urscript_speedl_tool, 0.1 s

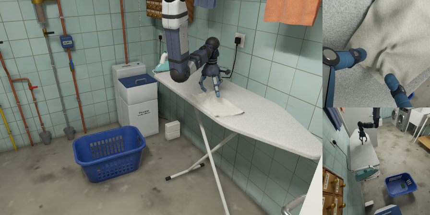R 264 538 1223, 4 100 4, -98 5 -17, 42, tips 0 -29 147, 114 0 130, 0 29 147, -114 0 129. Base. Camera 1466, -1 47 88, 100 2 0

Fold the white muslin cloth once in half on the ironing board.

speedl(in_tool([0.011, 0.047, 0.022, -0.09, 0.07, -0.13]), a=5)
rq_move(183)
set_thumb([0.000, 0.000, 0.000])
set_index([0.000, 0.000, 0.000])
set_middle([0.000, 0.000, 0.000])
set_ring([0.000, 0.000, 0.000])
set_base([0.000, 0.000, 0.00])
